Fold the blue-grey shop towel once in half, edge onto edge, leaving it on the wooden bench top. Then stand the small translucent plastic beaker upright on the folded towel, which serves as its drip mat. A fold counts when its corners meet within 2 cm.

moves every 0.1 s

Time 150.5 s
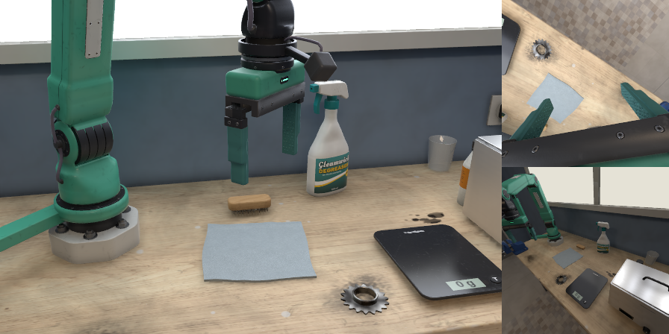C523 R502562405500600500444500417110

R500500500500500500487
R500504506500499500500
R499509516500496500475
R499518531500493500500
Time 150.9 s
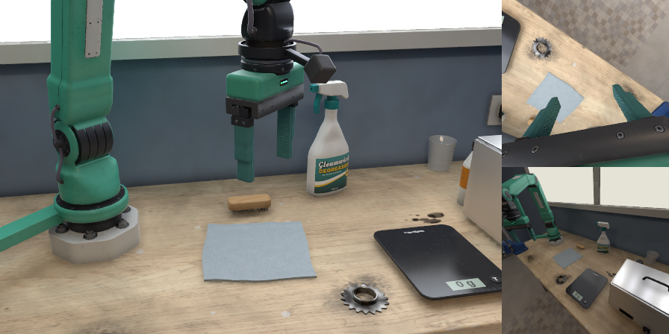C523 R502563408500600500446500416085

R498526546500489500487
R498534559500486500500
R497540568500484500488
R496543574500483500500
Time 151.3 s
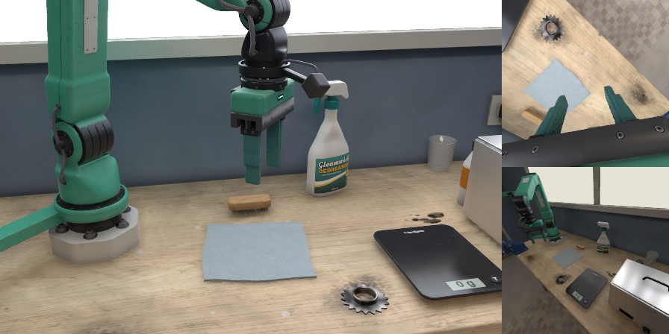C523 R502573425500600500458500409060

R496545576500482500487
R496545578500482500500
R496546578500482500488
R496546578500482500500
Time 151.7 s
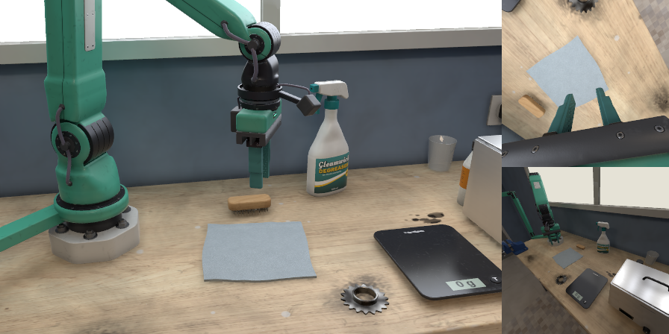C523 R501587448500600500476500403035

R495546578500482500487
R496546578500482500500
R496547577500482500500
R497549569500484500500
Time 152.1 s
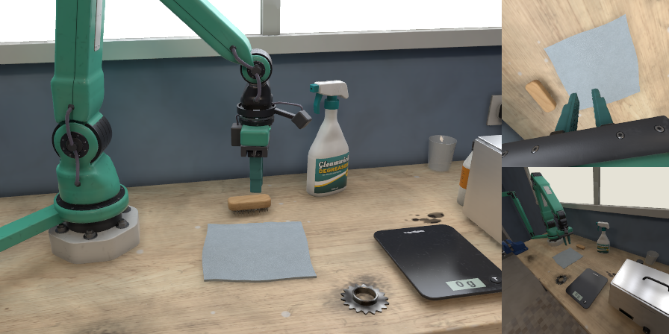C523 R499601472500600500494500400022

R497552558500486500500
R497549541500490500500
R498542525
R499530513
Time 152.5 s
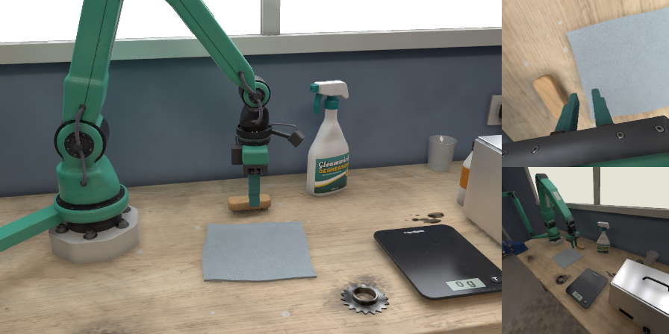C523 R498616484500600500505500400022

R500518506
hold
hold
hold
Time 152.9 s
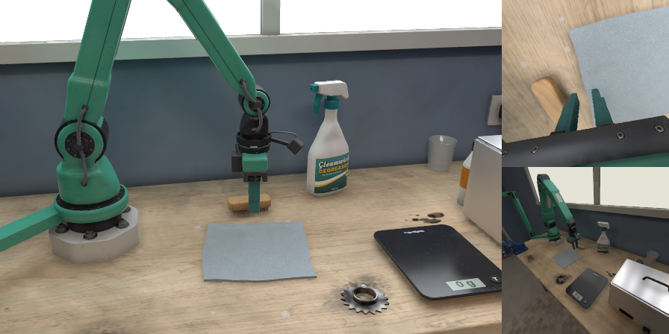C523 R498619485500600500505500400022

hold
R500503499
R501512498
R500522497
R500526498
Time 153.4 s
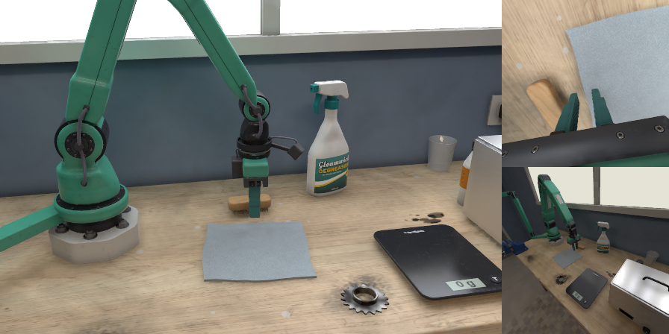C523 R498623485500600500505500400022

R500524499
R500518500
R500513500
hold
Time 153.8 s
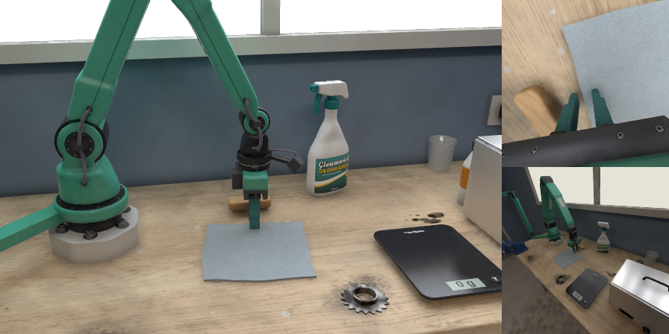C523 R498628485500600500505500400022

hold
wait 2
R500503498500500500492
R500503497500500500486
R500503495
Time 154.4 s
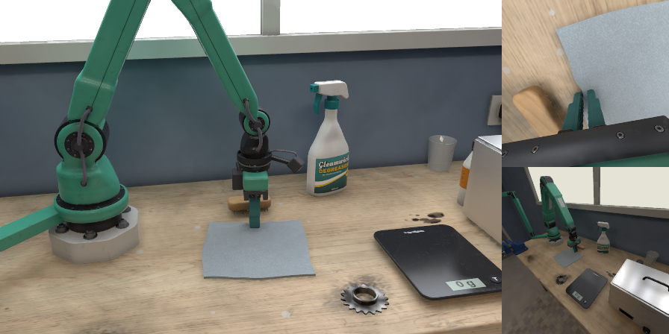C523 R499628484500600500505500400008

R500504495
R500504494
R499504494
hold
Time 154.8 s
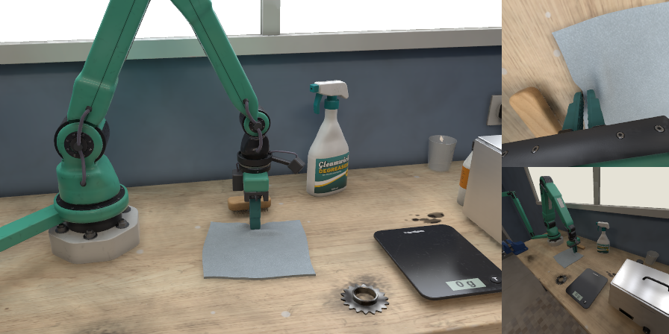C523 R499628483500600500505500400008

R499502497
R499496496
R499489494
R500482491
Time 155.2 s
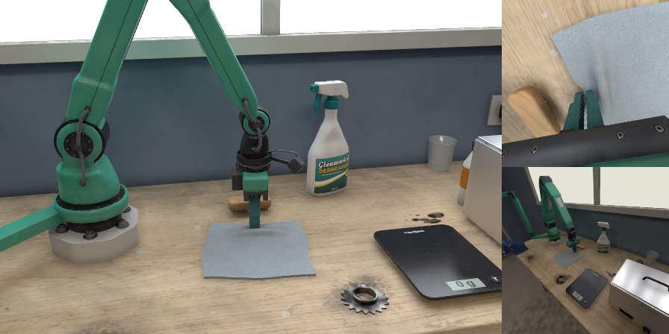C523 R499627482500600500505500400006

R501478489500500500495
R501482490
hold
hold
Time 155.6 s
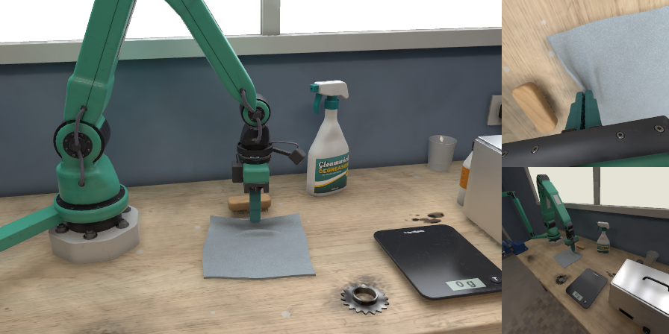C523 R499621479500600500506500400003

hold
hold
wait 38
R500496488
R501492475
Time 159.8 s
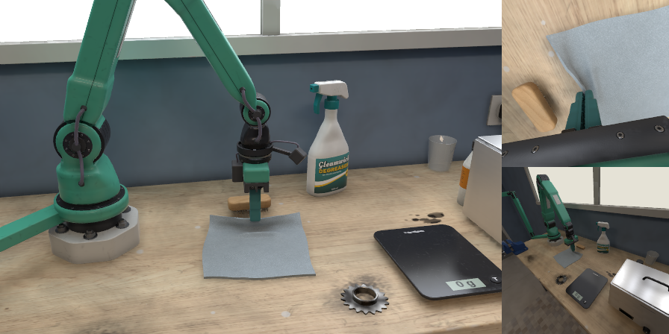C523 R499621478500600500505500400003

R502490458
R502491447
R503497439
R502503435500499500500
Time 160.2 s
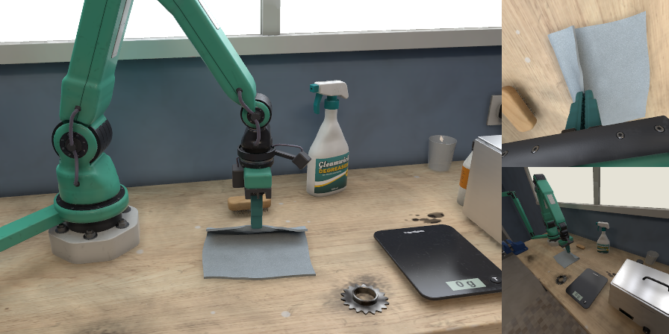C523 R500619464500600500505500400003

R503510436
R503514441
R502515452
R501514463
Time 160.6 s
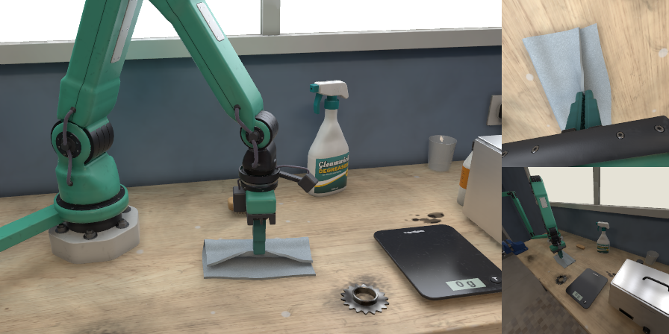C523 R501622446500600500506500400003

R501510477
hold
R501502495
hold
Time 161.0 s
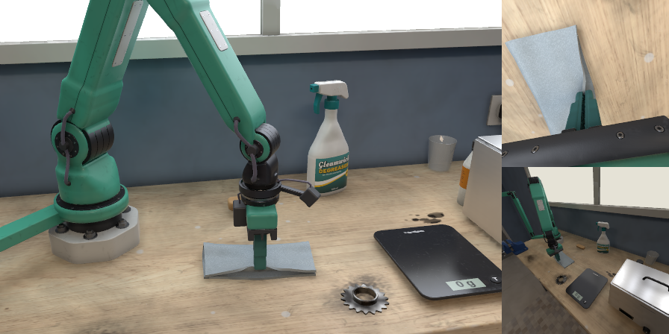C523 R501624440500600500506500400003

hold
hold
R500500500500500500513
hold
hold
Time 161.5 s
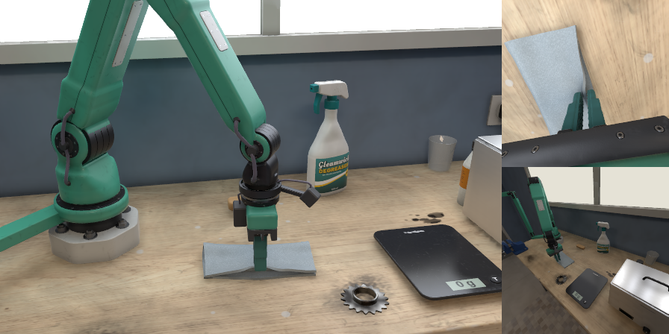C523 R501624440500600500506500400016

hold
R500498500
R500490500
R500479501500500500503
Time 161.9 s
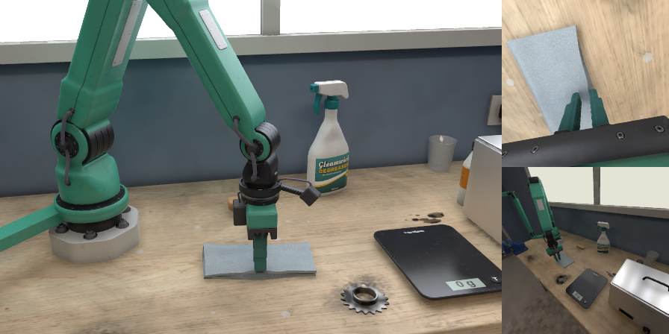C523 R501623440500600500506500400019

R502464507499499499500
R505454516499498497509
R510452534498496495500
R515455551498493492510
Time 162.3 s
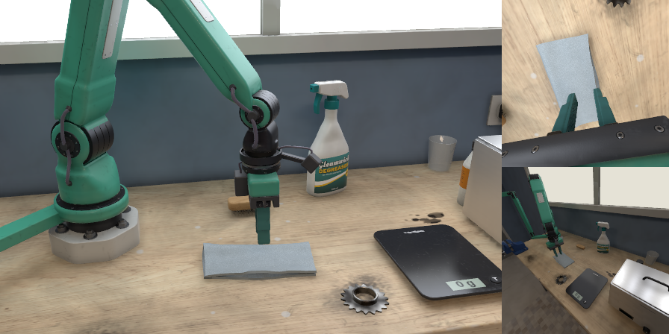C523 R503610446503600499509499400037

R518459564499491490500
R520460570499490489509
R520459573500489488500
R520458574502489488510
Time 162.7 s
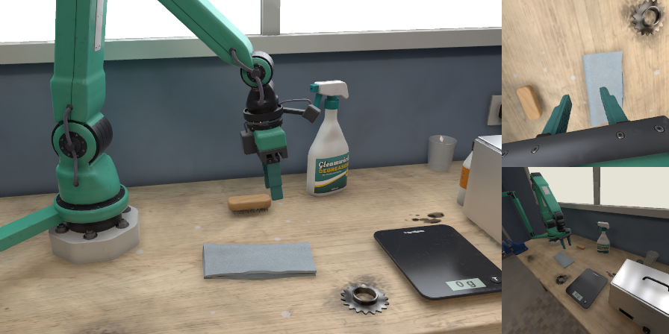C523 R508598466515599499519496402056

R520456575502488487500
R520455576503488487500
R518454577504487488500
R516454577505487488500
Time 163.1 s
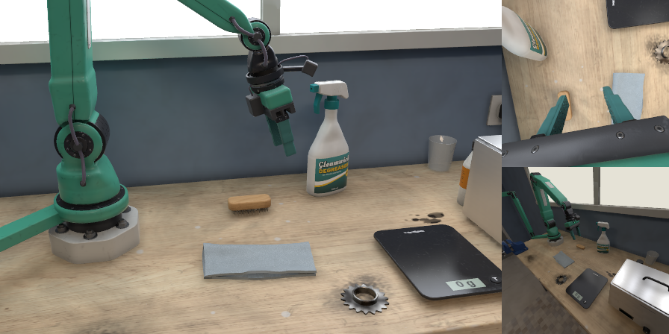C523 R514584488527596505531496405057

R514455578506487489500
R513457577506488490500
R516462572506489491500
R520469563505491493500
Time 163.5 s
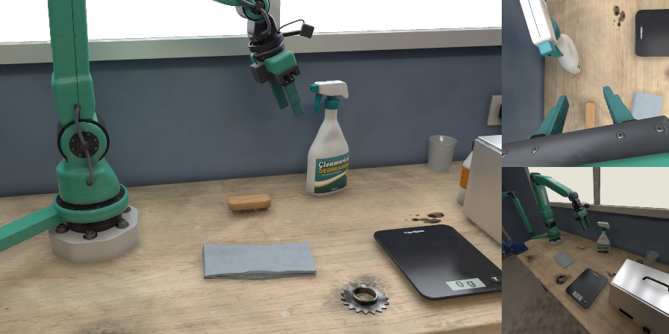C523 R519571509536592514542498409057

R522479548504494495500
R521488534502496497500
R515494521
hold
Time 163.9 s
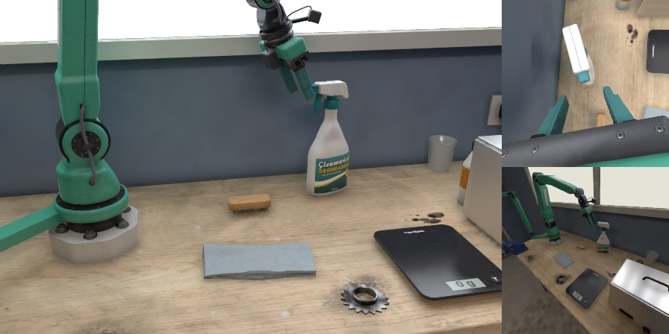C523 R524567519538591518546498411057

hold
hold
hold
hold
R507501503
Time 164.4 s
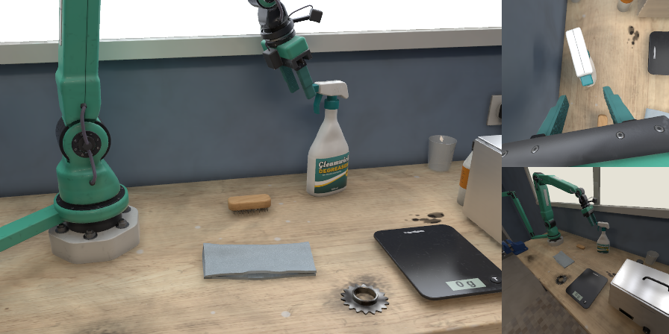C523 R525567520538591518546498411057

R515503507
R526504511
R534505515
R538506516
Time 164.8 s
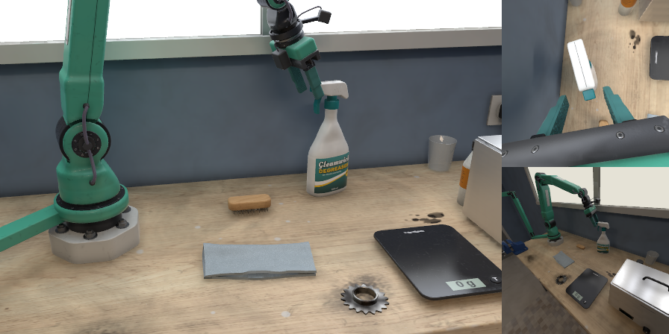C523 R531568523538591518546498411057

R537506516
R532506514
R525505511
R516503507
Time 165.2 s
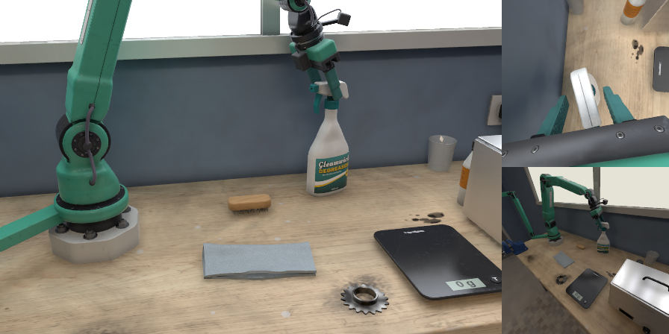C523 R541570528538591518546498411057

hold
hold
R501500501500500500460
R500500500500500500460
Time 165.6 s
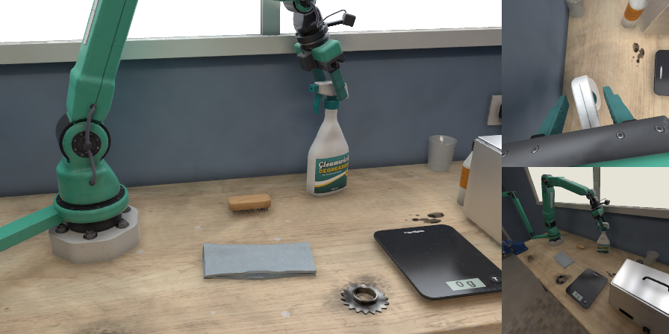C523 R543570528538591518546498411050

R500500500500500500463
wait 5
R502500497
R502500496
hold
hold
R502496495
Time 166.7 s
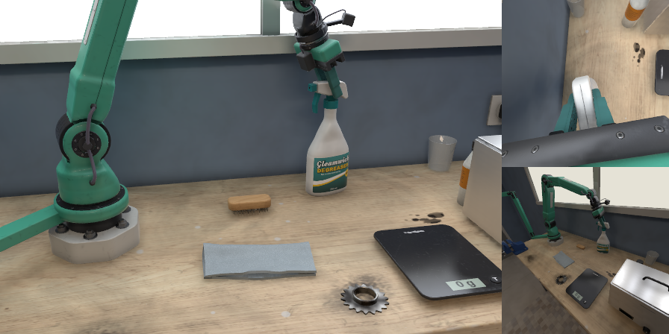C523 R543570529538591518546499411024

R503491492500501500500
R504486485500503500500
R506482477500505499500
R507483469501507499500
